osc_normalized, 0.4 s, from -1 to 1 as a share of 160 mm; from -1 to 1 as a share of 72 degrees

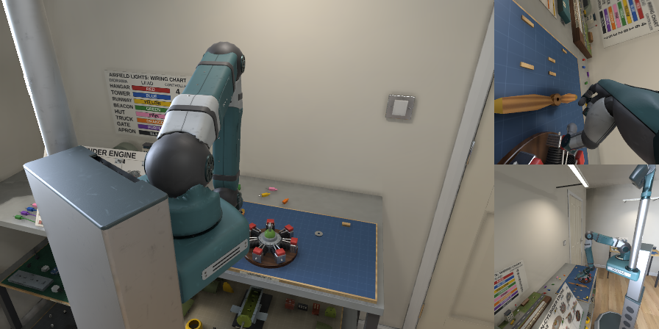R 445 215 68, 44 -19 -88, 48 88 5, 26, tips 16 18 106, 16 76 107, 6 43 74. Base. Camera -278 -458 794, 66 59 -47, 66 -75 -1

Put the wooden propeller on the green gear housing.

[0.000, 0.146, -0.117, -0.067, -0.074, 0.128, 0.45, 0.000, 0.000, 0.000, 0.000, 0.000, 0.000, 0.000, 0.000, 0.000, 0.000, 0.000, 0.000]
